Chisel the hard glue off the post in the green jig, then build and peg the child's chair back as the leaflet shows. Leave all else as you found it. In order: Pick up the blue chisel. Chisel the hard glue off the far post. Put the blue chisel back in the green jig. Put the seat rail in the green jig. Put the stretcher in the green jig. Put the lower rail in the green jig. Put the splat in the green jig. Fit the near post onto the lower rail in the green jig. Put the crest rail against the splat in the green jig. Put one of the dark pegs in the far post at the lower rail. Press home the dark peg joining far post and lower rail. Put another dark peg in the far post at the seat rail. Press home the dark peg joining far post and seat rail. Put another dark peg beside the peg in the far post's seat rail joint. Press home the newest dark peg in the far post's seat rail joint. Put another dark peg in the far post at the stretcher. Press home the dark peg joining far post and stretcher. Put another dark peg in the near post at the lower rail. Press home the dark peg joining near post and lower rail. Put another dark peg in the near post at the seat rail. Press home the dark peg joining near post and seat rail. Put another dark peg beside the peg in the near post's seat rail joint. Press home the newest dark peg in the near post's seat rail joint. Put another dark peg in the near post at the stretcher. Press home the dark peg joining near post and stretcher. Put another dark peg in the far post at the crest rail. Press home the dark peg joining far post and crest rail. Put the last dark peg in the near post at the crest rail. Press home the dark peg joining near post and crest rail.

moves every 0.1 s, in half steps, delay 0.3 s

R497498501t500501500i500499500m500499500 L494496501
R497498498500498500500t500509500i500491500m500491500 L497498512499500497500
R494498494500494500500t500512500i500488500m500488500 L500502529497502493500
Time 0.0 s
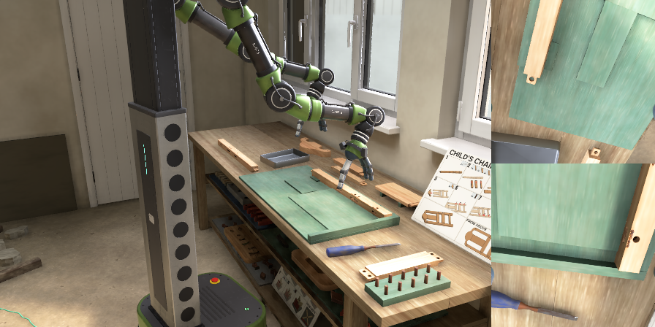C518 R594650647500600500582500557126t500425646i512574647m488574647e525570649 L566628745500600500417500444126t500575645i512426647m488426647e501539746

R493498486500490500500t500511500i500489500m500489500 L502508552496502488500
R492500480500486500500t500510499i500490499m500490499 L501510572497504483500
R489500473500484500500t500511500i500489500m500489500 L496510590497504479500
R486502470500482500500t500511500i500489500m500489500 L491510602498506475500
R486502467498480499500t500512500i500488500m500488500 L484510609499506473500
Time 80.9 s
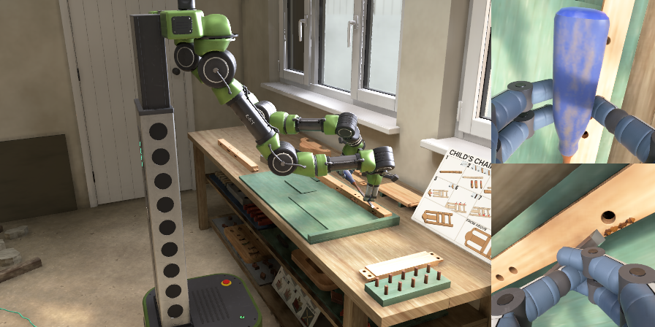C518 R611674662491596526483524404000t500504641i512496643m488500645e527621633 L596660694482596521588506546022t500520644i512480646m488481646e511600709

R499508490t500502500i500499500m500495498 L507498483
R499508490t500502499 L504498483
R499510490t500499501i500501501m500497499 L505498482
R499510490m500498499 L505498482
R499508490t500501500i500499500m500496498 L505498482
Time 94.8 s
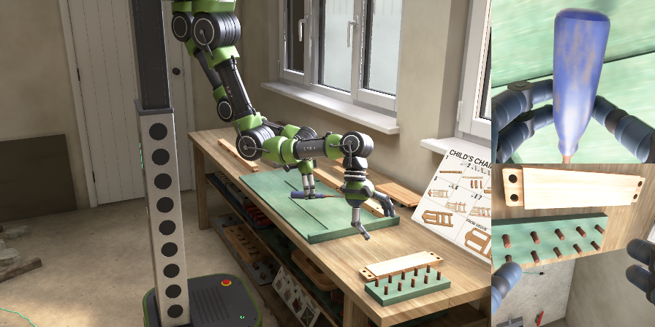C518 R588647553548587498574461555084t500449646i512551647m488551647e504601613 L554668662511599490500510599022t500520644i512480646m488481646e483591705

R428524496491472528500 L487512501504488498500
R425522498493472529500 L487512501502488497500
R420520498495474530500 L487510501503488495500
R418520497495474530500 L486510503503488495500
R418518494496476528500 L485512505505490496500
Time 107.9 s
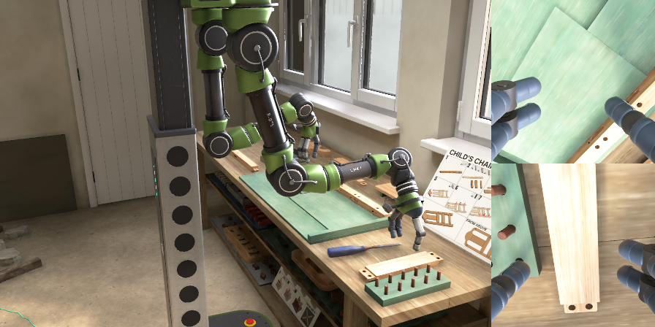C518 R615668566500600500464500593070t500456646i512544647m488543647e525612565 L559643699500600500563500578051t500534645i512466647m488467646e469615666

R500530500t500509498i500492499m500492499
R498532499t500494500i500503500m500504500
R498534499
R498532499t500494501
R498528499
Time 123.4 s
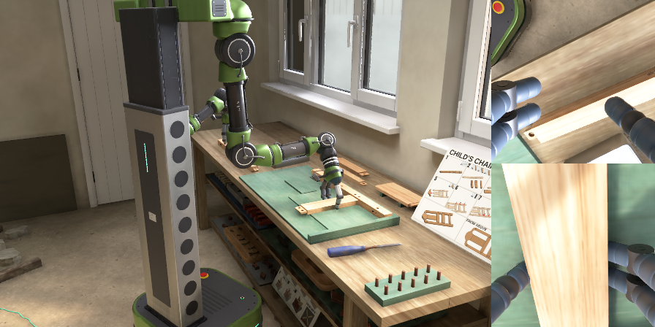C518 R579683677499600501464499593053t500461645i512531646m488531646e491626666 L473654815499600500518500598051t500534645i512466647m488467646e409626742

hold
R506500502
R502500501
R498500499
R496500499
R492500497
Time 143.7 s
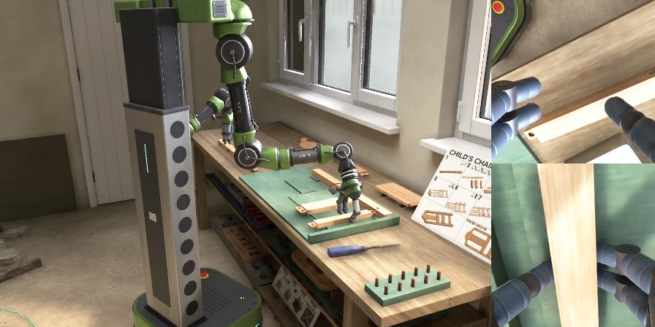C518 R588684643496600504464494593024t500481643i512522647m488522646e498626665 L473654814499600500518500598051t500534645i512466647m488467646e409627743

hold
R503500499
hold
hold
hold
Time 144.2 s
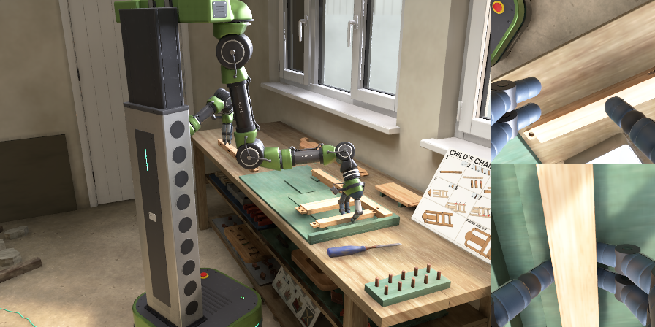C518 R590684643496600504464495593024t500481643i512522647m488522646e500626665 L473654815499600500518500598051t500534645i512466647m488467646e409627743

R500500500
R502500501
R505500503503500499500
R508502503
R509502504
R509500504501502498500
R511500505
R511502505
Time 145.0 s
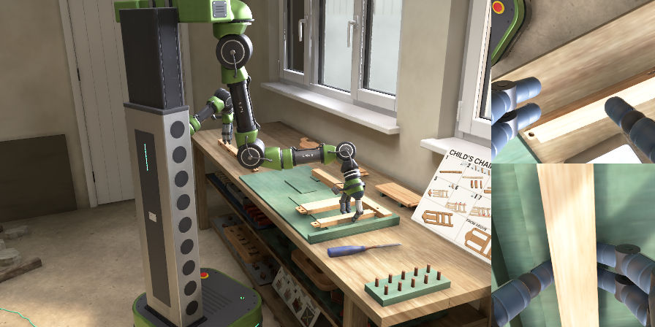C518 R591684644496600505464494593024t500481643i512522647m488522646e501626665 L473654814499600500518500598051t500534645i512466647m488467646e409627743

R509502504
R506502502
hold
R502502501501500498500
hold
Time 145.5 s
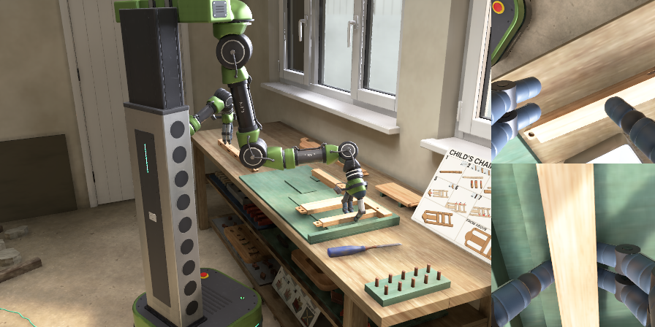C518 R593684645497600505464494593024t500481643i512522647m488522646e503626665 L473654815499600500518500598051t500534645i512466647m488467646e409627743

hold
Rt500523490i500479492m500479492
R499500502t500508497i500493498m500493498
Rt500499500i500501500m500501500
R499498502t500498500i500502500m500502500
R500488500t500497500i500503500m500503500
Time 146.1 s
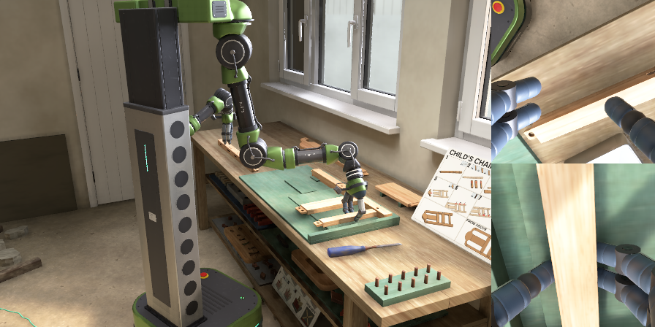C518 R593684645497600505464494593024t500481643i512522647m488522646e503626665 L473654814499600500518500598051t500534645i512466647m488467646e409627743

R500472500t500496500i500503500m500503500
R502450501t500491502i500507500m500506500
R502436501500498500500t500491502i500505500
R498432506500494500500
R494438513500488500500
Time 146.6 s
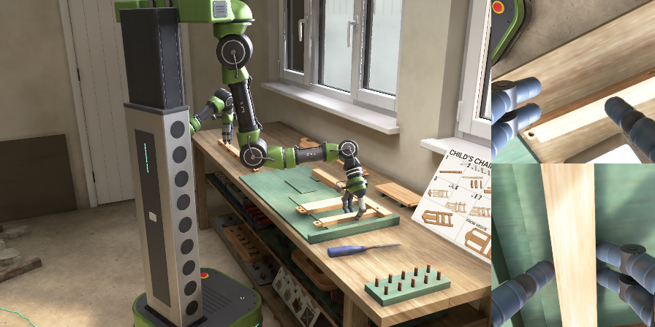C518 R594682645497600505464494593032t500477643i512526647m488526647e503626665 L473654815499600500518500598051t500534645i512466647m488467646e409627743

R492452523500480500500
R494466532498472499500
R493476536498468499500
R491480539499466497500
R490482541499466497500
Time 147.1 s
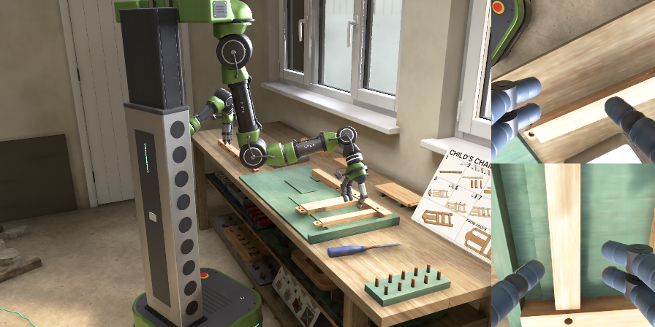C518 R593669648497600505457494590046t500468645i512531647m488531647e502626665 L473654814499600500518500598051t500534645i512466647m488467646e409627743

R490482541499464497500
R491480539499464497500
R491480539500464500500
R491482539500466500500
R491482542499466497500
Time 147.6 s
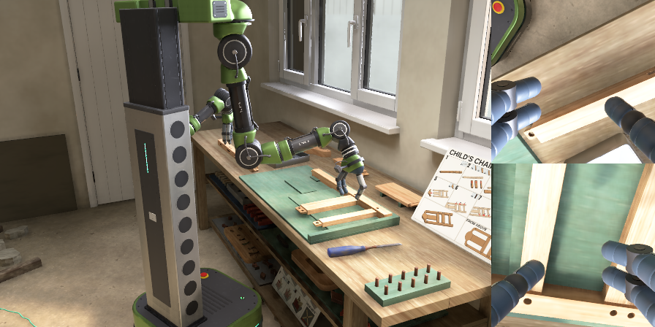C518 R592666655498600503438496578046t500468645i512531647m488531647e498626666 L473654814499600500518500598051t500534645i512466647m488467646e409627743

R490484544499466497500
R490484544499464497500
R490484541501464498500
R491482539499464497500
R491482539499466497500
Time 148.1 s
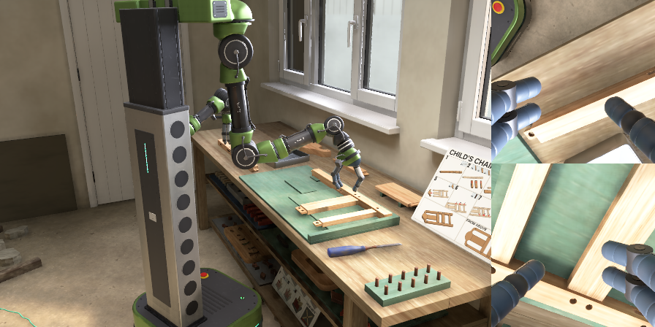C518 R590662665498600502418498558046t500468645i512531647m488531647e494627666 L473654814499600500518500598051t500534645i512466647m488467646e409627743

R493482541498466499500
R492484538500468500500
R494484534501470498500
R496486528501474498500
R497488522501480498500
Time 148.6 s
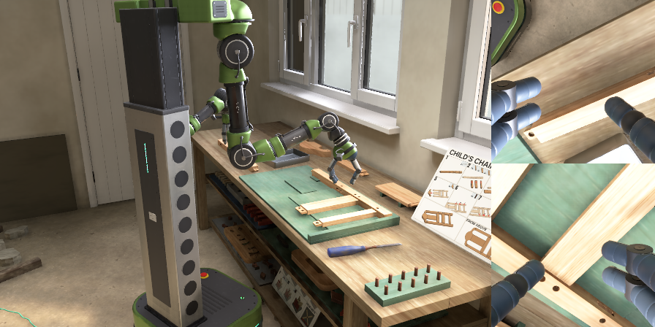C518 R589658674499600500406499535046t500468645i512531647m488531647e491627666 L473654814499600500518500598051t500534645i512466647m488467646e409627743

R498492513500488500500
R498496506
R499498502500498500500
hold
hold
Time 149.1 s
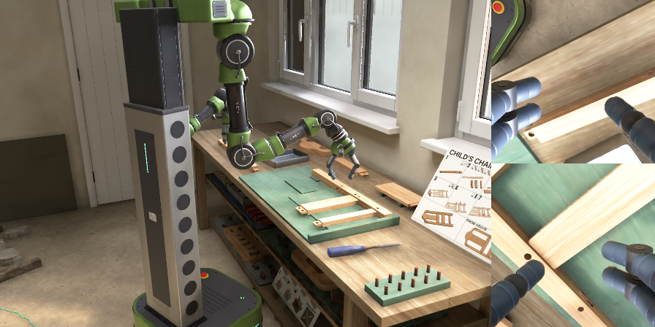C518 R588656679500600500402499520046t500468645i512531647m488531647e491627666 L473654815499600500518500598051t500534645i512466647m488467646e409627743

B500501498
B500502493
B499505484
B499507475
B499510467
B499512459
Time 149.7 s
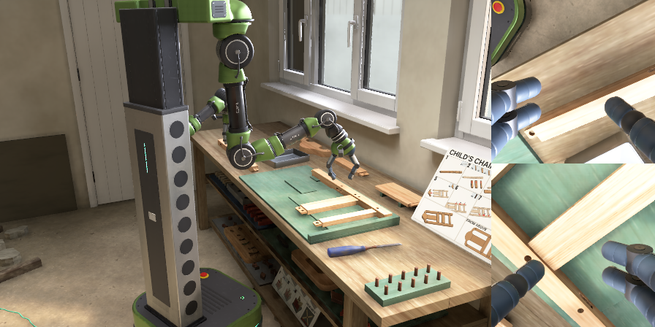C518 R588656678499600500402499521046t500468645i512531647m488531647e490627666 L474654814499600500519500598051t500534645i512466647m488467646e409627743

B498515452
B498517445
B498519438
B498520432
B498521428
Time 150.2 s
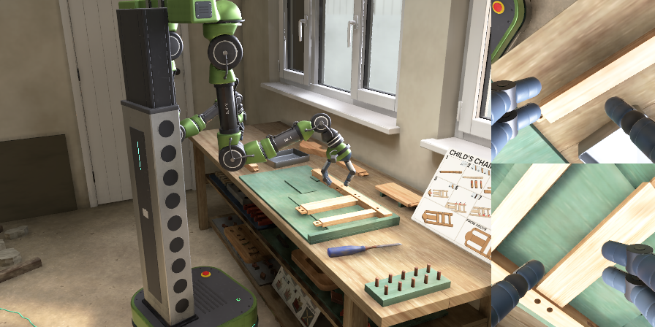C518 R581656661499600500406499533046t500468645i512531647m488531647e482627663 L485654812499600500532500595051t500534645i512466647m488467646e412627750

B498523424
B498524420
B498525418
B498525417
B498525416
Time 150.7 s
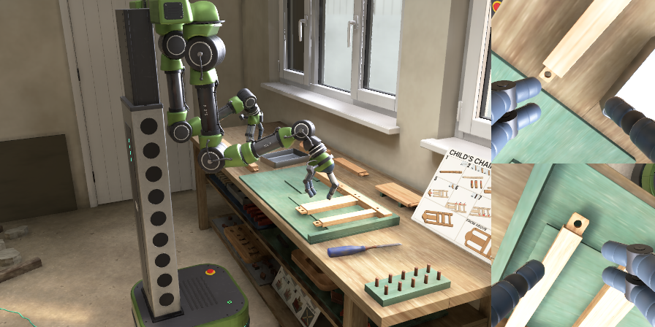C518 R558656630500600501419499558046t500468645i512531647m488531647e466627659 L508654801499600500557500582051t500534645i512466647m488467646e420627761

B498525416
B498525417
B498524419
B498523422
B498522426
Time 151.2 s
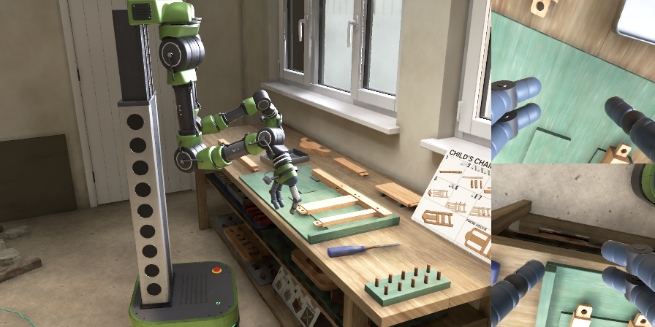C518 R524656605500600501441499580046t500468645i512531647m488531647e445627661 L529654783500600501580500561051t500534645i512466647m488467646e433627772

B498521431
B498520436
B498518442
B499515449
B499513457
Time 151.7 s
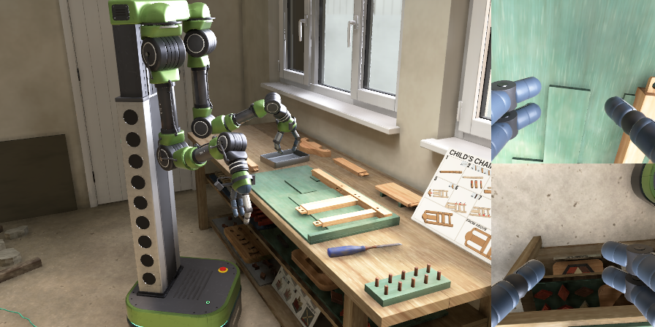C518 R492656593500600501463499593046t500468645i512531647m488531647e428627668 L542654764500600501592500539051t500534645i512466647m488467646e447627778

B499511464
B498508472
B499505480
B499503489
hold
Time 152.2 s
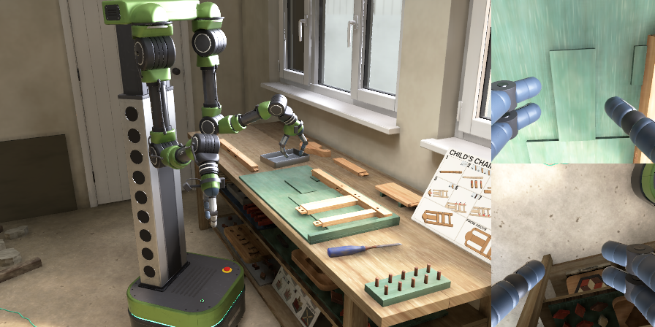C518 R466656590500600501481499598046t500468645i512531647m488531647e418627675 L548654748500600501598500520051t500534645i512466647m488467646e457627780

hold
hold
L511502512t500506500i500495500m500494500
L527506525500498500500
L547508538500496500500
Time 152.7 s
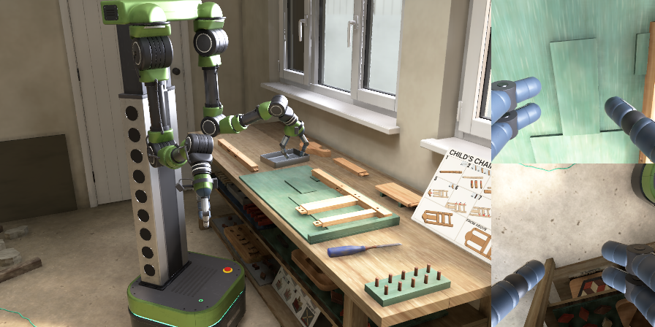C518 R462656589500600501484499599046t500468645i512531647m488531647e416627676 L548654746500600501598500518051t500534645i512466647m488467646e458627780

L564510549500494500500
L575514556500494500500
L583518564500494500500
L584522569501494498500
L584522572499494497500
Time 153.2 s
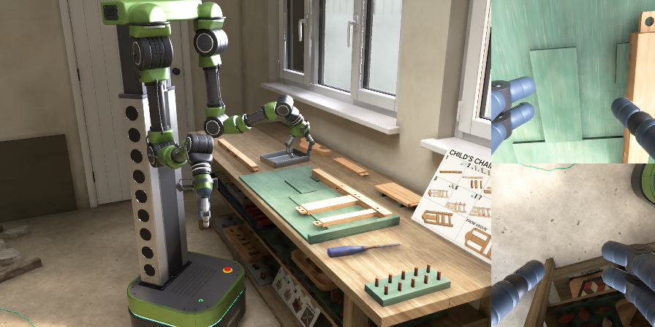C518 R462656589500600501484499599046t500468645i512531647m488531647e416627676 L556656752499600501598500520062t500540645i512462647m488461646e462627778

L588522570499492497500
L592522567499492497500
L598520566501492498500
L599520565501494498500
L596522565501494498500
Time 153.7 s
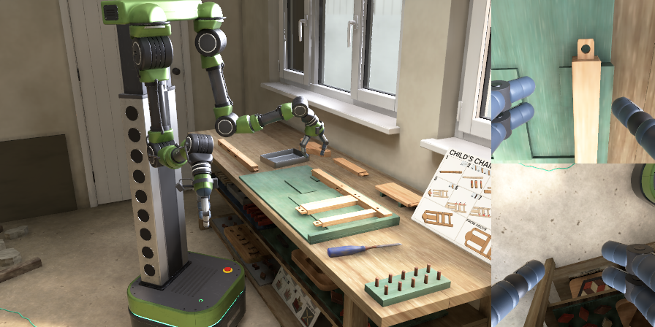C518 R462656589500600501484499599046t500468645i512531647m488531647e416627676 L575661766499600500597501525062t500540645i512462647m488461646e474626776

L590526566501494498500
L589528568498494499500
L589528568498494499500
L589530565501494498500
L588536560
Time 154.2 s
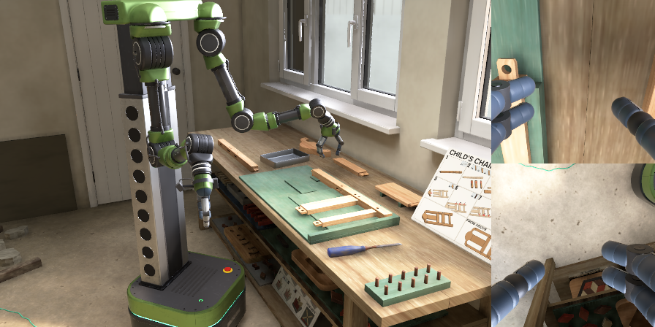C518 R462656589500600501484499599046t500468645i512531647m488531647e416627676 L595666779499600500596501529062t500540645i512462647m488461646e491621777

L581538555501496498500
L574536548499496497500
L559530541
L544524531
L525514521501498498500
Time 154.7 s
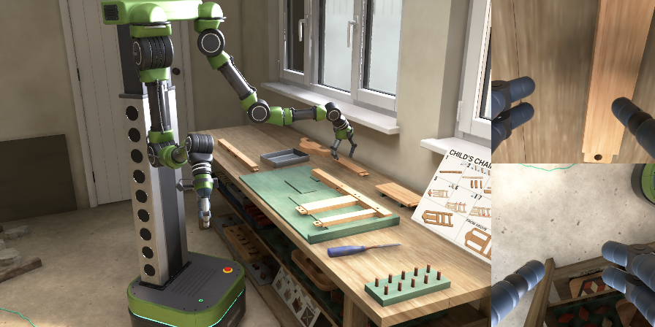C518 R462656590500600501484499599046t500468645i512531647m488531647e416627676 L614674793499600500595501533062t500540645i512462647m488461646e510612782

hold
hold
hold
hold
hold
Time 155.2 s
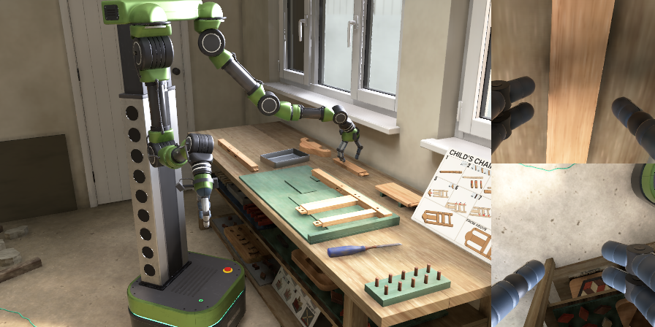C518 R462656590500600500484500599046t500468645i512531647m488531647e416627676 L622678798500600500594500534062t500540645i512462647m488461646e521604785

hold
L499498497
hold
L499498497
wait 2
L497504501
L497510501
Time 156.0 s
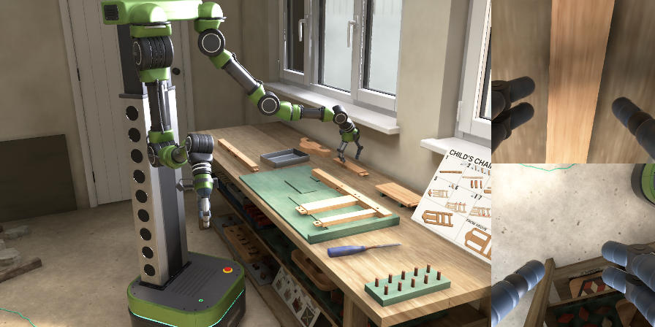C518 R462656590500600500484500599046t500468645i512531647m488531647e416627676 L622678798500600500594500534062t500540645i512462647m488461646e521604784

L497520501
L497526501
L499532502
L500532500
L500528500
L499520497
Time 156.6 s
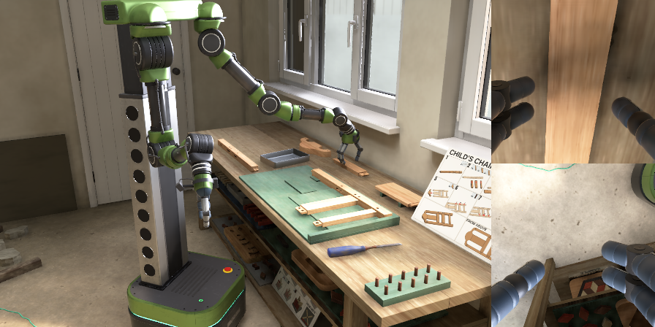C518 R462656590500600500484500599046t500468645i512531647m488531647e416627676 L622681798500600500594500534062t500540645i512462647m488461646e522603784

hold
L498504499
hold
hold
hold
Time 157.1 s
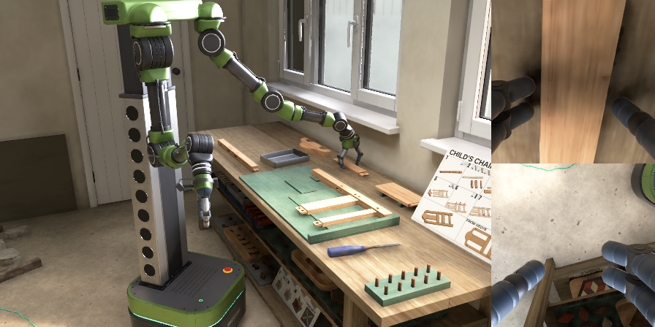C518 R462656590500600500484500599046t500468645i512531647m488531647e416627676 L622687797500600500594500534062t500540645i512462647m488461646e525600785

Lt500496500i500504500m500504500
Lt500495500i500505500m500505500
Lt500495500i500505500
Lt500495500i500505500m500505500
Lt500495500i500505500m500505500
Lt500495500i500505500
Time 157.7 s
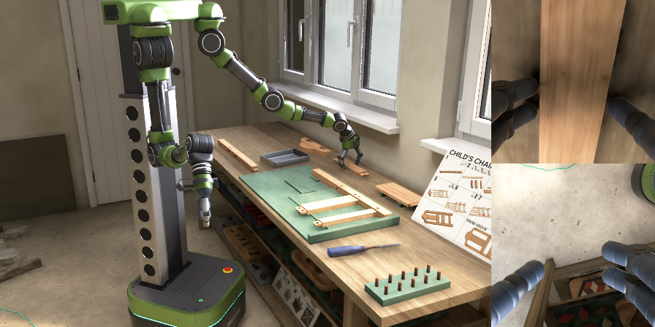C518 R462656590500600500484500599046t500468645i512531647m488531647e416627676 L622687798500600500594500534055t500537645i512465647m488464646e525600785

Lt500495500i500500499m500504500
Lt500494499i500506499m500504500
Lt500480494i500516496m500515497
Lt500469487i500526492m500525493
Lt500466485i500528491m500527491
Li500530490m500529490
Lt500469487
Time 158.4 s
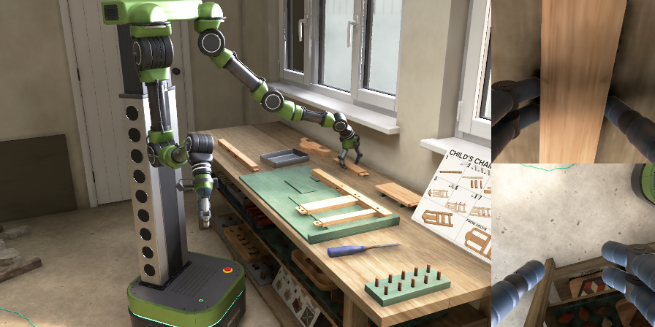C518 R462656590500600500484500599046t500468645i512531647m488531647e416627676 L622687798500600500594500534045t500531645i512469647m488469647e525600785

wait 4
L497494501
hold
hold
hold
L496484499
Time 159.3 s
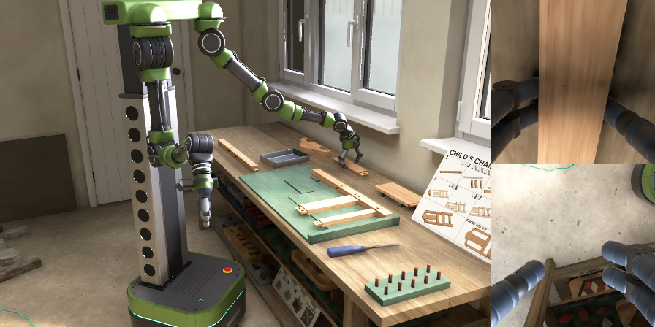C518 R462656590500600500484500599046t500468645i512531647m488531647e416627676 L622687798500600500594500534042t500528644i512469646m488469646e525600785

L493468500
L487452494500498500500
L477444485499494502500
L464446464497490505500
L451452447496484507500
L443458434495482508500
